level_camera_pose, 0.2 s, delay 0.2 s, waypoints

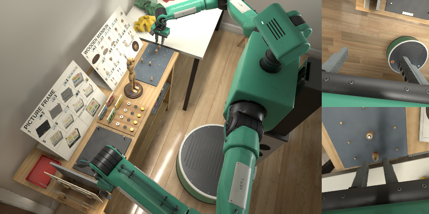R 40 1179 1176, -1 100 0, -91 -1 41, 29. L -122 886 213, 0 100 0, 36 0 93, 110. Base. Camera 1252, 3 86 50, 100 -4 0
R510795544499600500409499541029 L469721303500600500536500593110 B500500500

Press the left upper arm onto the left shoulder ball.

R510796544500600500409500541029 L469722303500600500536500593110 B500501500
